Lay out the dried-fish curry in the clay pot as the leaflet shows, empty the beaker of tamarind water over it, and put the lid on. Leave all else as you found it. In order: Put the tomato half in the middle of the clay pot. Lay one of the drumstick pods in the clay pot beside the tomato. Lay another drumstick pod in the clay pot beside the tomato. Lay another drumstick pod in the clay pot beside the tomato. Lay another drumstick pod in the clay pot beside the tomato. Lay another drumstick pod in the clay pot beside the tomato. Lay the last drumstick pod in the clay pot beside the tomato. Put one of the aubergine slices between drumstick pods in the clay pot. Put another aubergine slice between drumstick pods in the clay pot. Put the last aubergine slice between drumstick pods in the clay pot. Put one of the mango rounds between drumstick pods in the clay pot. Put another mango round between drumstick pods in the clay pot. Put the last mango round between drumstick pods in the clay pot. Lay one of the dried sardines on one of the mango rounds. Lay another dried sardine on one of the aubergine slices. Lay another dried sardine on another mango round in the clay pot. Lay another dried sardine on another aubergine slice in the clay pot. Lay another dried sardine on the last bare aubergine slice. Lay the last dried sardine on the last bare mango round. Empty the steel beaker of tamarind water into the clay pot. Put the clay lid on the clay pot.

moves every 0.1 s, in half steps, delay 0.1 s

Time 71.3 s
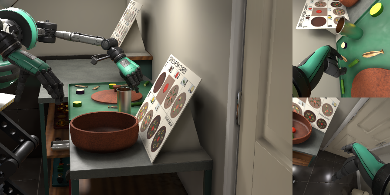C515 R427584549500600500600500491096t515488623i521606624m504606625r487607622l472604602e318539542 L487623735538590519454500589018t515477624i516431625m506456574r490460566l478460559e384570781

hold
L498500499
hold
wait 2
L502518501
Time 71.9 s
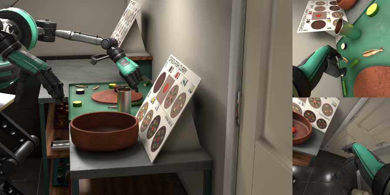C515 R427584549500600500600500491096t515488623i521606624m504606625r487607622l472604602e318539542 L487623735540590519457500590018t515477624i516431625m506456574r490460566l478460559e383568782

L504538499
L504554499
L504556499
L503550499500500500500
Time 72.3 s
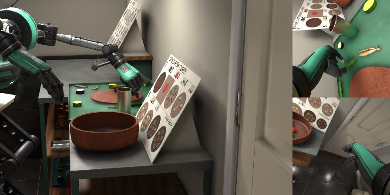C515 R427584549500600500600500491096t515488623i521606624m504606625r487607622l472604602e318539542 L488631735540590519457500590018t515477624i516431625m506456574r490460566l478460559e384572781

L500542500t499498500i499503500
L500532500t499495500i499505500
L500524500i500505500
L500514500t500496500i500506500
